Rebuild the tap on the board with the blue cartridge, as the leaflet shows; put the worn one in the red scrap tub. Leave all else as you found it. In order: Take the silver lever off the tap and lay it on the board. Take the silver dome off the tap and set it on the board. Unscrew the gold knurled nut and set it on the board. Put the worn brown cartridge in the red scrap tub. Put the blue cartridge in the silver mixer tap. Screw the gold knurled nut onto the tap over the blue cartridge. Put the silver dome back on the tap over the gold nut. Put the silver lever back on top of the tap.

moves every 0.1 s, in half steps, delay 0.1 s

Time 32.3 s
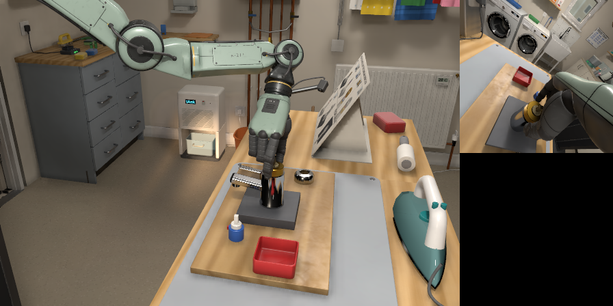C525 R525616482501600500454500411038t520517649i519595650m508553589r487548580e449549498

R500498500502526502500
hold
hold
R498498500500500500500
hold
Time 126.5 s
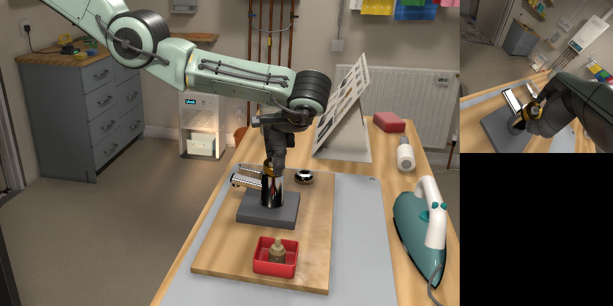C525 R525613481498599513484486598026t519525649i519587650m508553578r487550571e455540464

R500498504494498498500m500501498r500501498
R500496506490496499500r500501498
R499496508486496499500
R499496510486498499500
R499496508488498499500
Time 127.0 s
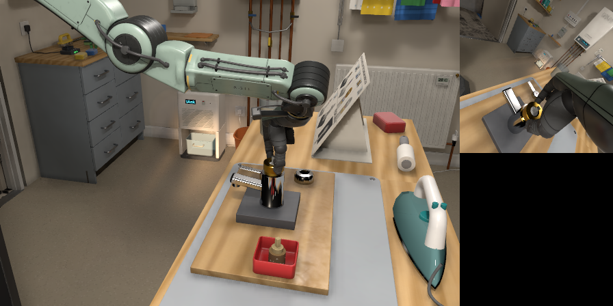C525 R525613481499600505482495598026t519525649i519587650m508554576r487551567e454543467

R498498504492498499500
hold
R500498500
hold
hold
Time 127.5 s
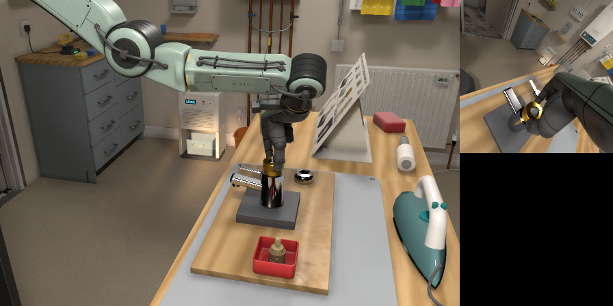C525 R525612482500600500481500598026t519525649i519587650m508554576r487551567e452545469

R500500502500496500500
R502500504500490500500
R502500504500490500500
R502502500
R500506500
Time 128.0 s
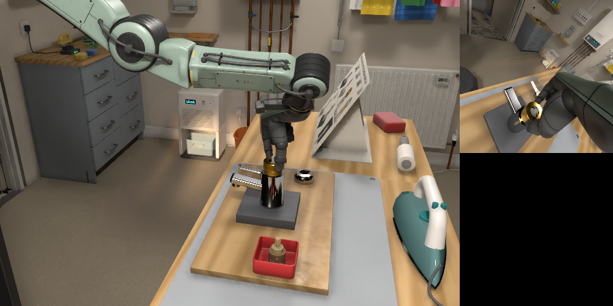C525 R525613483500600500475500597026t519525649i519587650m508554576r487551567e454542470

R498508500
R498510500
R498512502
R502506502
hold
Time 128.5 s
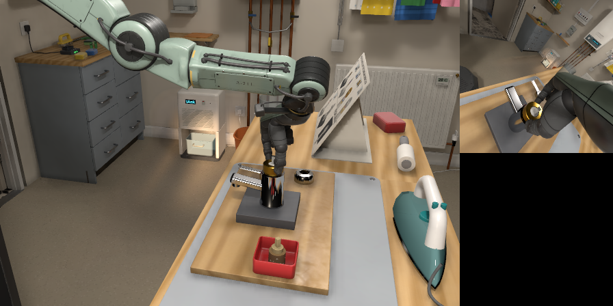C525 R525614482500600500475500597027t520524649i519586650m508554576r487551567e455542469

R500500502
hold
hold
hold
hold
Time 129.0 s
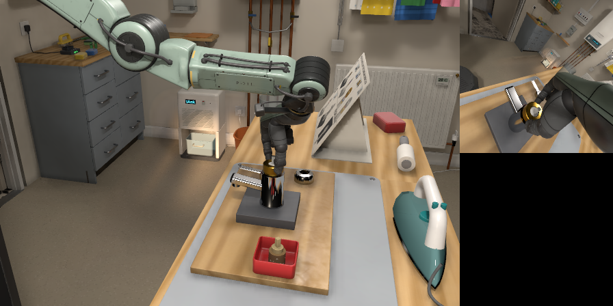C525 R525614482500600500475500597027t520524649i519586650m508554576r487551567e454542469

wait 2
R500504500
hold
R500508500
hold
R500508500
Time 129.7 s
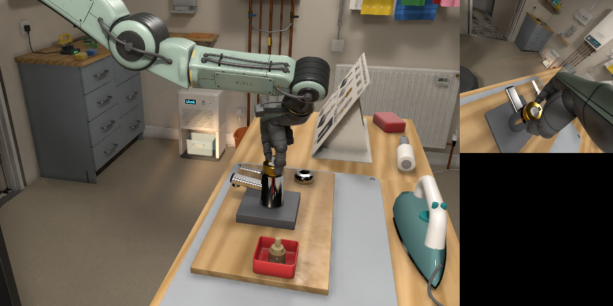C525 R525614482500600500475500597026t520525649i519586650m508554576r487551567e455542469

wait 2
R500506500500504500500
R500506498500508500500
R500506498500526500500
R500506500500546500500
R500506498500554500500
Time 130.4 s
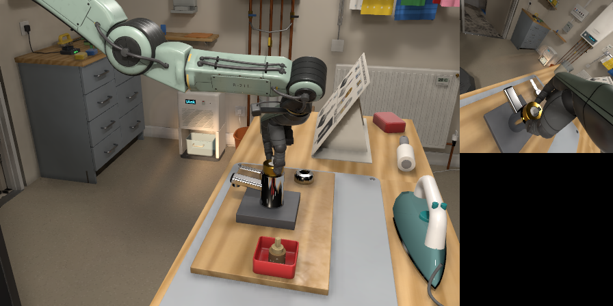C525 R525614482500600500485500599026t520525649i520586650m508554576r487551567e451546469

R500506498500560500500
R500506498500568500500
R500506498500574500500
R500506498500578500500
R500506498500578498500
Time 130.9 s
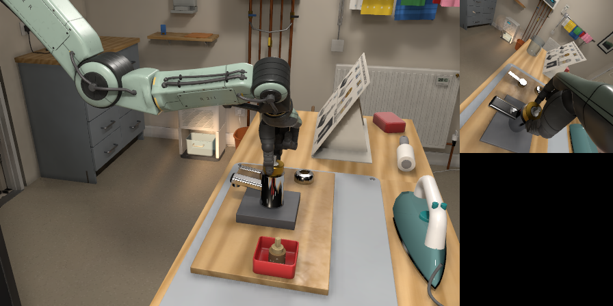C525 R525614482499600500550500587026t519525649i520586650m508554576r487551567e429566472

R498506498500576498500
R498508498500574500500
R500508500498570500500
R498506498498566500500
R498506498500564500500
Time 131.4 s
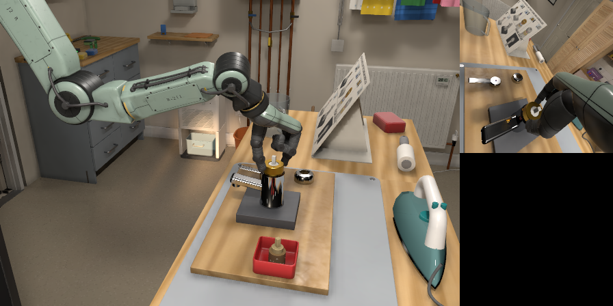C525 R525614482500600500594500535026t519525649i519587650m508554576r487551567e414575479

R498508500498564500500
R498506498498564500500
R498508498498562500500
R498508500498562500500
R498506500498564500500
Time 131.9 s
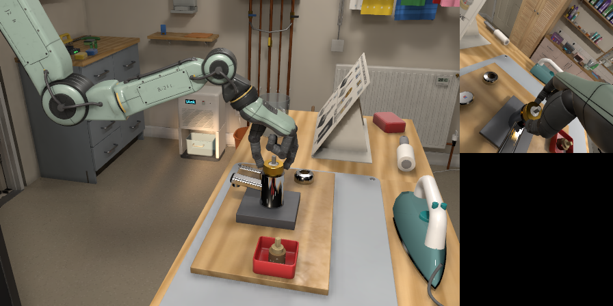C525 R525614482500600500597500476026t519525649i520587650m508554576r487551567e411576485

R498508498500566502500
R498508498500568502500
R498506500498572502500
R498508500498576502500
R498508500498578502500
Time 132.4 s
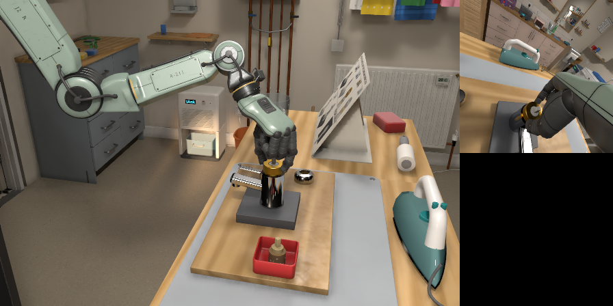C525 R525614482501600501568500427026t519525649i520587650m508554576r487551567e417573490

R498506500498580502500
R498508500500582502500
R498508500500578502500
R498506500500572502500
R498506500500568502500
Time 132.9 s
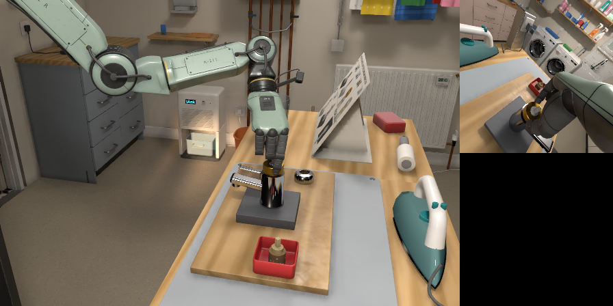C525 R525614482501600500500500400026t519525649i519587650m508554576r487551567e436561496

R500508500500560504500
R500508500500552504500
R498506500500548502500
R498506500502534500500
hold
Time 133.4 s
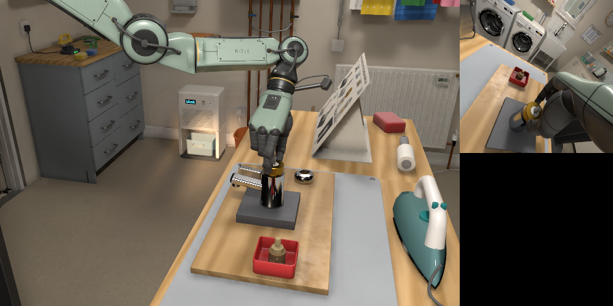C525 R525614482500600499448500415026t519525649i519587650m508554576r487551567e454544498

hold
R500500500500500500500
hold
hold
hold
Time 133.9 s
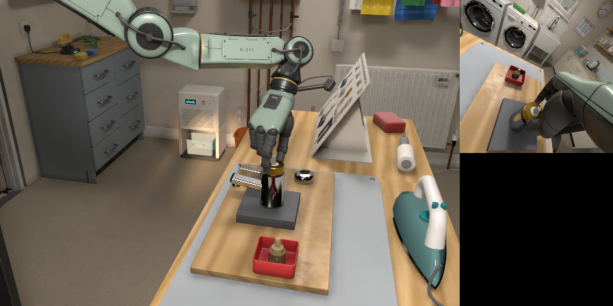C525 R525614482501600500443500418026t519525649i519587650m508554576r487551567e455542497

R500500500
hold
R500500500
hold
Rt502517497i502485497
R500502500t501509498i501491498
R500506500500498502500t500501500i500499500
R498508500500496502500t500499500i500501500
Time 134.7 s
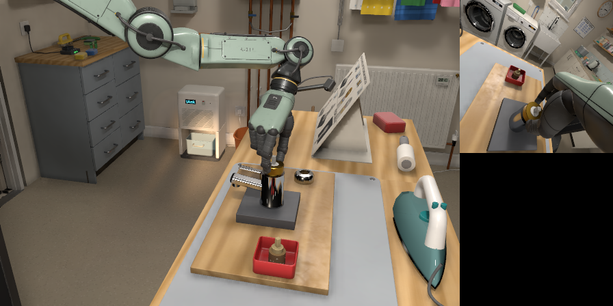C525 R525614482500600500443500418027t519525648i519587650m508554576r487551567e455542497

hold
R500506500500490500500t500499500i500501500
R500502500500470500500i500501500
R498500500500454500500t500496500i500504500
R498500500500446500500t500494500i500507500m500499506r500498505
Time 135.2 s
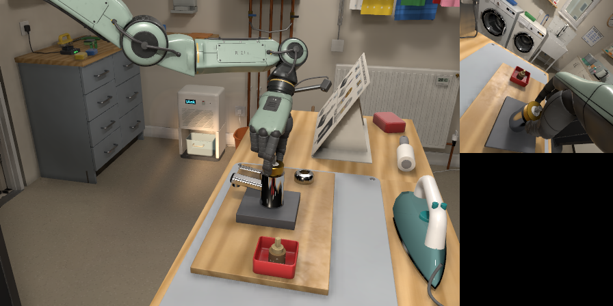C525 R525615482499600500458500409030t519522649i519589650m508554576r487551567e451546498

R500500500500438498500i500505500m500500507r500497508
R500502500500432498500t500498500m500500507r500497508
R498502500500426500500t501500500m500500507r500499507
R500500500500422500500m500499506r500500505
R500500500500420498500m500499505
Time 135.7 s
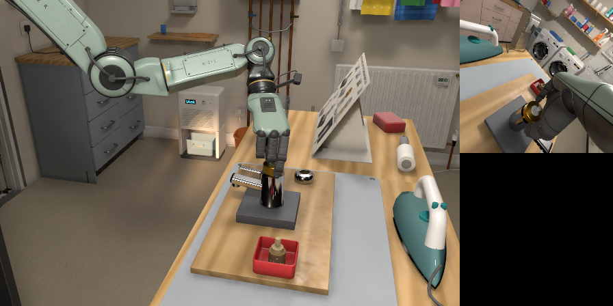C525 R525615482499600500528500404037t519517649i519595650m508553587r487548578e429567495

R498500500500420498500
R498502500500424498500r500500501
R500502498502428498500
R502500500502430498500
R502500500502434498500
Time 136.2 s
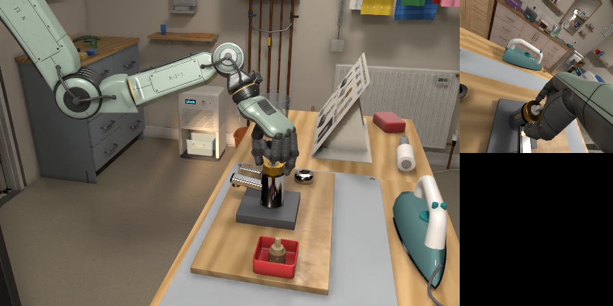C525 R525615482499600500581500441037t519518649i519595650m508552589r487548580e415574489

R500500500502436500500
R500500500502438500500
R500500498502440498500
R500500498502440498500
R500500500502438500500
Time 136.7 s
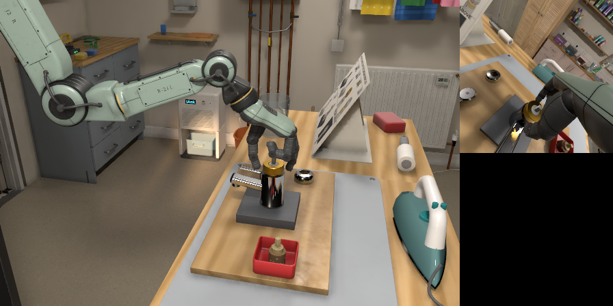C525 R525615482500600499600500497037t519518649i519595650m508552589r487548580e410576483

R502500500502438500500
R502500500502436500500
R502500500502434502500
R500500498502432502500
R500498498502430502500
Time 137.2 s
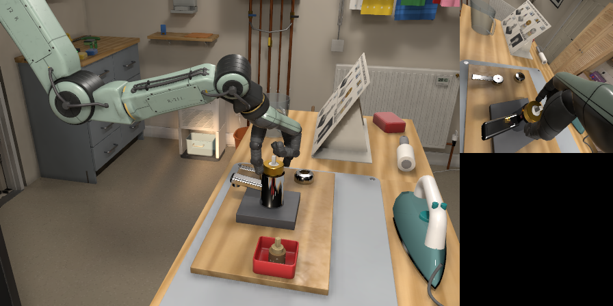C525 R525615482500600499583500556037t520518649i519595650m508552589r487548580e418573477

R500498500502428502500
R502498500502424502500
R502500500502424502500
R500498500500426502500
R500498500500432502500
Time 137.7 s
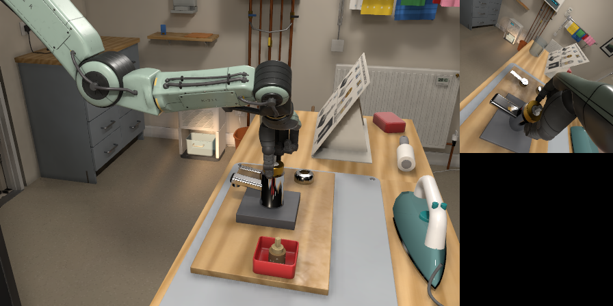C525 R525616482500600500526500597037t520518649i519595650m508552589r487548580e436561471

R500496500500442502500
R498496500500452502500
R500498500500456500500
R500500500500470500500
hold
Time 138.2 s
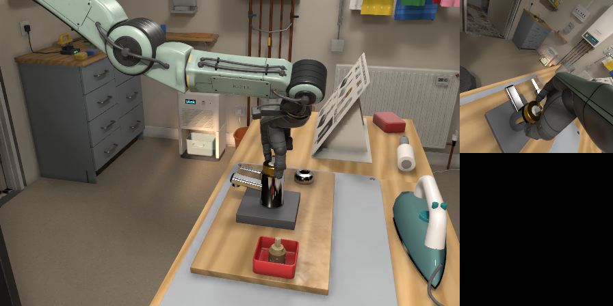C525 R525615482501600500476500597037t520518649i519595650m508552589r487548580e453544469

hold
R500498500500500500500
hold
Rt500501500i500499500
R500500500500502502500t500504500i500495500
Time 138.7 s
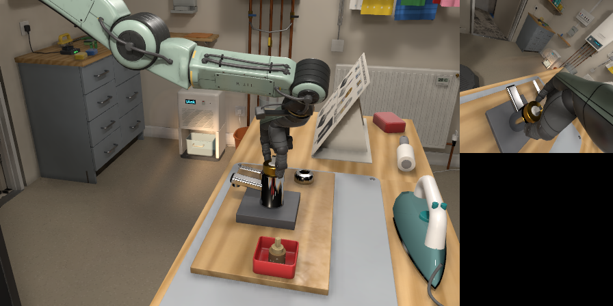C525 R525615482500600500474500597037t520518649i519595650m508552589r487548580e455541469

R500500500500504502500t500505500
R500498500500504500500i500494500
Rt500504500i500494500
Rt500504500i501494500
R500500500500502500500i500499500
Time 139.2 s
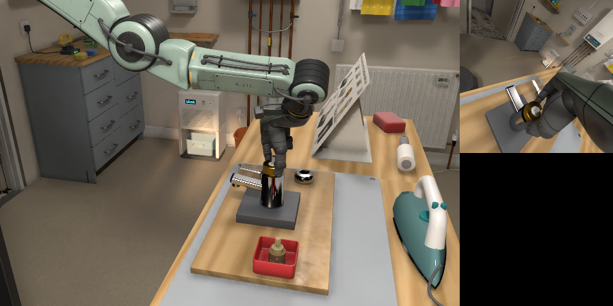C525 R525615482500600500476500597029t519523649i519589650m508552589r487548580e454542469

R500500500500518500500i501494499
R500500500500538500500t500509498i501488497m500500497r500501497
R498500500500550500500t501515497i502481496m500500496r500500496
R498500500500558500500t502516497
R500500498500564498500t503516497m500500496r500500497
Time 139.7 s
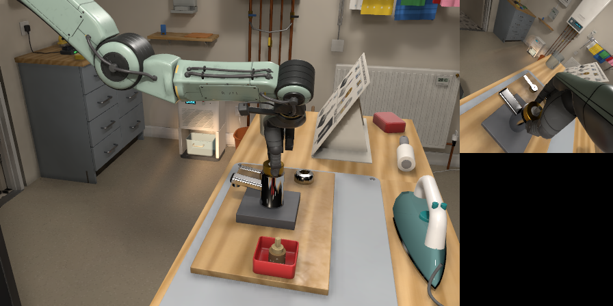C525 R525615482499600500506500600026t519524648i519587650m508552586r487549577e446552469

R500500498500570498500m500500496r500500497
R498500498500576500500t502516497m500500496r500500497
R498500500500578500500m500500496r500501497
R498500500500576498500m500500496r500501497
R498500500498572498500
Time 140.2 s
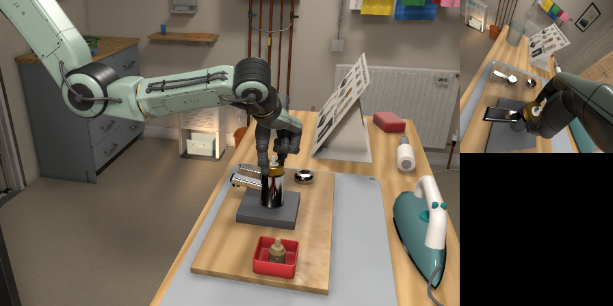C525 R525615482499600500569500572026t519525648i519587650m508553580r487549572e427568473

R498500500498570500500m500501497r500501497
R498500500500568500500
R498500500500564498500
R498500500498562498500m500501499r500501498
R498500500498562500500
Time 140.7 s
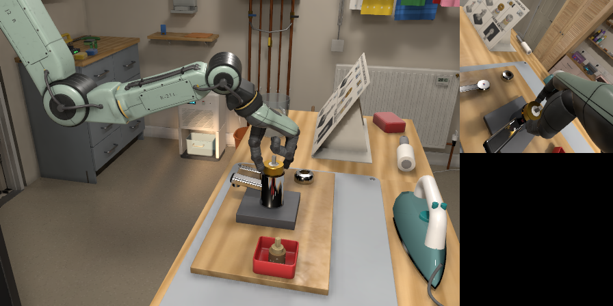C525 R525615482500600501599500516026t519525648i519587650m508554577r487550569e413575480

R498500500498562500500
R498500500498562500500
R498500500498562500500
R498500500498562502500
R498500500498564502500
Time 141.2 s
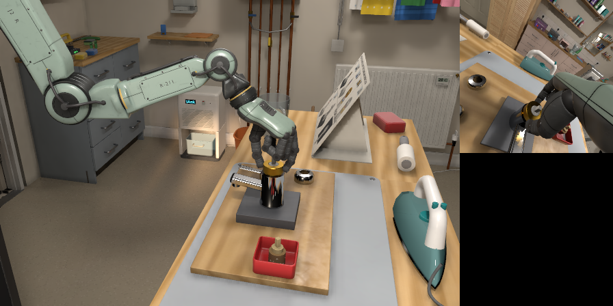C525 R525615482500600501588500453027t520525648i519587650m508554576r487551567e412576487

R498502500498568500500
R498502500498572502500
R500500502498576502500
R500502502498578502500
R500500500498578502500
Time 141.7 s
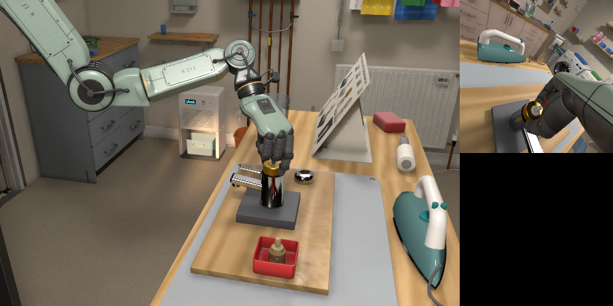C525 R525615482501600500544500410027t520525648i519587650m508554576r487551567e422571492

R500500500500578502500
R500500500500576502500
R500500500500572502500
R500500500500564502500
R500500500500554502500
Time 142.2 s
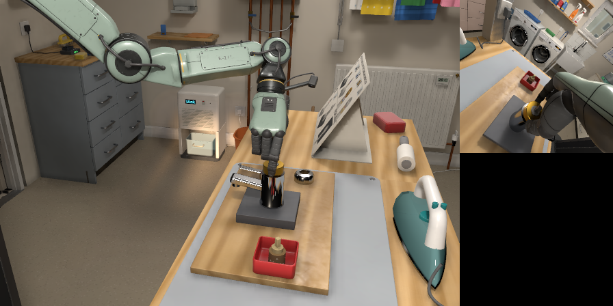C525 R525615482501600500473500404027t520525648i519587650m508554576r487551567e442556497

R500500500500548502500
R500500500500540502500
R500500500502522500500
R500500500502506500500
hold
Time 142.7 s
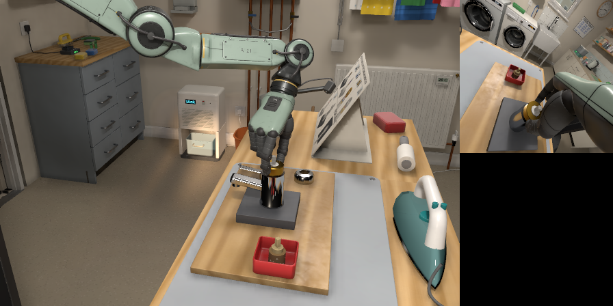C525 R525615482500600500442500418027t520524648i519587650m508554576r487551567e455541497

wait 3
R500502500
hold
hold
R500502500500498500500t501510498i501489498
R500502500500496500500t500502500i500498500
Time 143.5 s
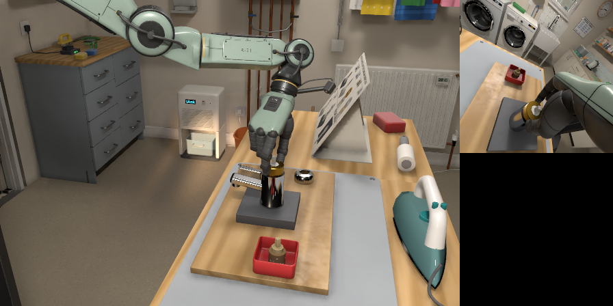C525 R525615482500600500443500418027t520525648i519587650m508554576r487551567e456541497

R500502500500496500500t500499500i500501500
R500502500500494500500
R500502502500478500500t500499500i500501500
R500500500500460500500i500501500
R498500500500452500500t499496500i500504500
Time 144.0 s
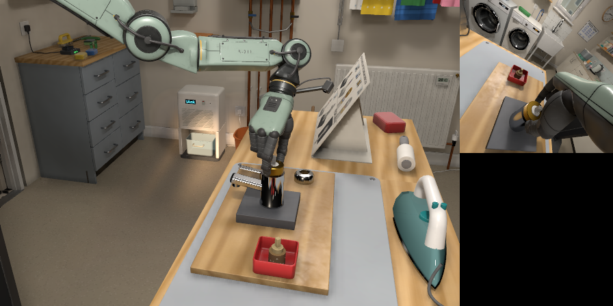C525 R525616482500600500455500411030t520523649i519589650m508554576r487551567e450549497

R498498500500444500500t499494500i500507500m500499505r500498505
R500500500500436498500i500505500m500498509r500499506
R500502500500428498500t500498500m500498509r500499506
R500502500498424498500m500500507r500499507
R500500500500422498500m499500505r500499506
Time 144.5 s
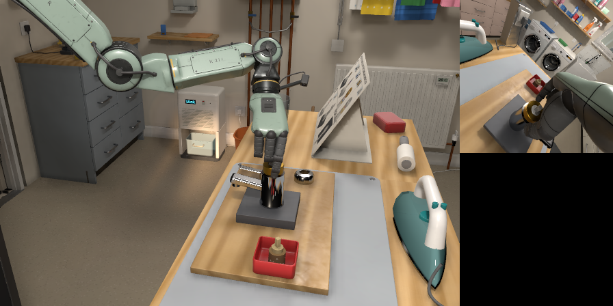C525 R525616482499600501506501400037t519517649i519595650m508552584r487550573e435562496

R500500500500420500500r500499505
R500500498500422498500
R500500498502426498500m500500501
R500500500502430498500
R500500500502434498500
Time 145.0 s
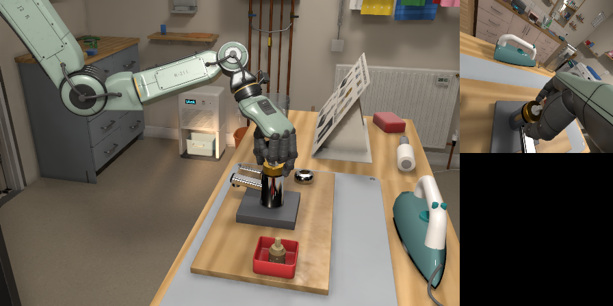C525 R525616482499600500572500431037t520517649i519595650m507552589r487548579e416574490

R500502500502436498500
R500500500502436500500
R500500500502438500500
R502500500502440500500
R502500500502440500500
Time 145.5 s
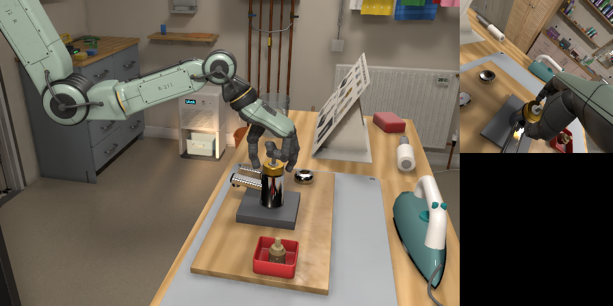C525 R525616482499600499599500486037t520517649i519595650m508552589r487548579e410576484

R502500500502438500500
R500500500502438500500
R500500498504436500500
R502500498504434502500
R502500500502432502500
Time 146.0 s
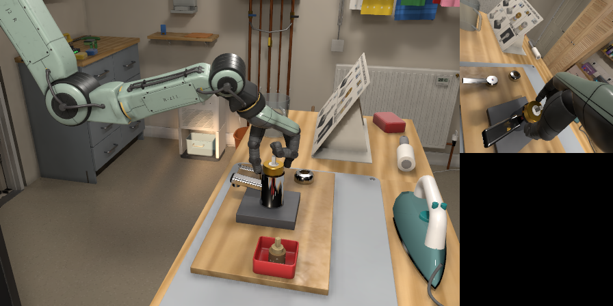C525 R525616482500600499586500550037t520517649i519595650m508552589r487548579e419572476

R502498500502428502500
R502498500502424502500
R500498500502422502500
R500498500502426502500
R500498500500430502500
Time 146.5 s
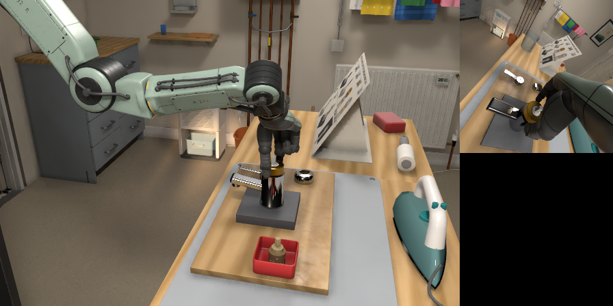C525 R525616482501600499532500595037t520517649i519595650m508552589r487548579e438560470

R500498500500438502500
R500498500500448502500
R500498500500452502500
R500498500500460502500
R500496500500480502500
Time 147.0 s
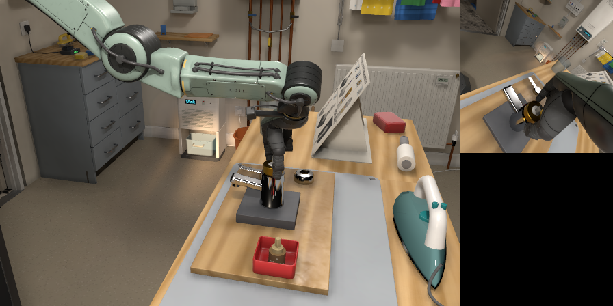C525 R525616482500600500479500598037t520517649i519595650m508552589r487548579e455542469

R500498500500496500500
hold
hold
R500498500500502500500t500503500i500497500
R500500500500504500500t500505500i500495500
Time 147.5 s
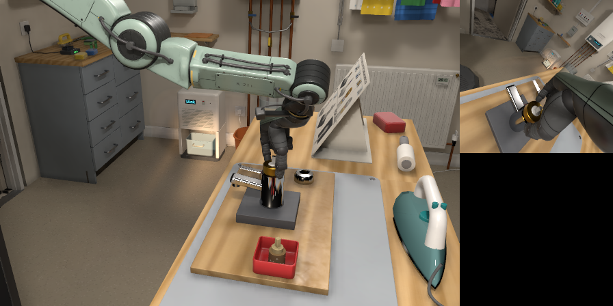C525 R525616482500600500474500597037t520517649i519595650m508552589r487548579e455541469

R500500500500504500500i500495500
Rt500504500i500494500
Rt500504500i500494500
R500500500500504500500i501494500
R500500500500522500500t500499500i500498500
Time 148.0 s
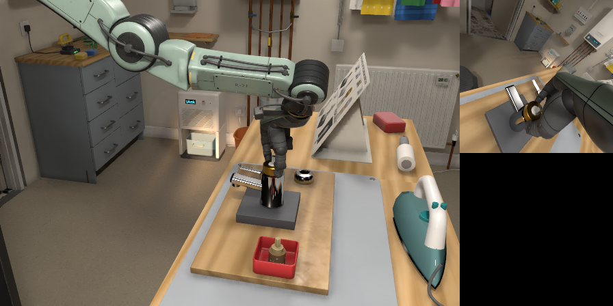C525 R525616482500600500476500597029t520523649i519589650m508552589r487548579e454542469

R500500500500542500500t501505499i501493498m500500499r500500499
R498500500500550500500t501512498i501487497m500500496r500500497
R498500498500558500500t502517497i502482496r500500496
R498500498500566500500m500500496
R498500498500572500500m500500496r500500497
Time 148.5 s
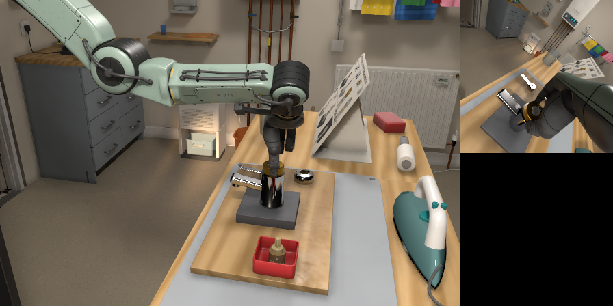C525 R525616482499600500514500599026t519524648i520587650m508552586r487548577e442556470

R498500500500578498500m500500496r500500497
R498500500500578498500m500500496r500500497
R498500500500574498500m500500496r500501497
R498500500500572500500m500500496r500501497
R498500500498570500500
